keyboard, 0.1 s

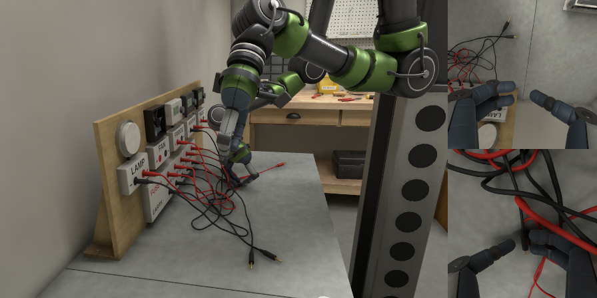R 48 440 906, 6 100 2, -79 3 61, 19, tips 0 -19 129, 12 18 131, -12 18 131. L -1 177 493, -22 97 4, -18 0 -98, 20, tips 0 19 129, 12 -18 130, -12 -18 130. Base. Camera 1252, -1 33 95, 100 2 0

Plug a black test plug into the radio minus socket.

R> d3 s3 e1
